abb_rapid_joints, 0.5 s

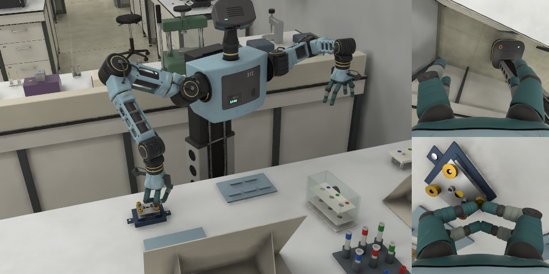R joints 32 127 -71 129 -81 46 64, 237 -476 48, 3 2 -100, -51 86 0, 5, tips 19 -11 108, 19 10 109, -19 5 108, -19 -4 108. L joints 97 110 -77 134 -78 105 -64, 279 402 211, 0 0 -100, 0 -100 0, 112, tips 19 66 131, 19 -66 131, -19 -66 131, -19 66 131. Torso joints 759. Base. Camera 1361 -1053 988, -72 50 -48, 59 81 -4
T_ROB_R: MoveAbsJ [32.5,126.7,-70.9,129.0,-80.9,45.6,63.5], vmax, fine, tool0;
T_ROB_R: g_MoveTo 5.4;
T_ROB_R: Set_thumb [18.6,-11.4,108.4];
T_ROB_R: Set_index [18.6,10.2,108.7];
T_ROB_R: Set_middle [-18.6,5.2,107.5];
T_ROB_R: Set_ring [-18.6,-4.4,108.1];
T_ROB_L: MoveAbsJ [96.9,109.7,-77.2,134.1,-78.0,105.5,-64.3], vmax, fine, tool0;
T_ROB_L: g_MoveTo 111.7;
T_ROB_L: Set_thumb [18.6,66.1,131.0];
T_ROB_L: Set_index [18.6,-66.1,131.0];
T_ROB_L: Set_middle [-18.6,-66.1,131.0];
T_ROB_L: Set_ring [-18.6,66.1,131.0];
Set_torso [758.5];
Set_base [0.0,0.0,0.0];

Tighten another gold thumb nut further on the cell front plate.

T_ROB_R: MoveAbsJ [31.9,126.6,-70.6,128.5,-80.6,45.3,68.9], vmax, fine, tool0;
T_ROB_R: g_MoveTo 0.0;
T_ROB_R: Set_thumb [18.6,-1.2,100.6];
T_ROB_R: Set_index [18.6,-5.5,95.7];
T_ROB_R: Set_middle [-18.6,-8.7,95.6];
T_ROB_R: Set_ring [-18.6,9.7,95.1];
T_ROB_L: MoveAbsJ [96.9,109.7,-77.1,134.1,-78.0,105.5,-64.2], vmax, fine, tool0;
Set_base [-0.1,0.0,0.0];
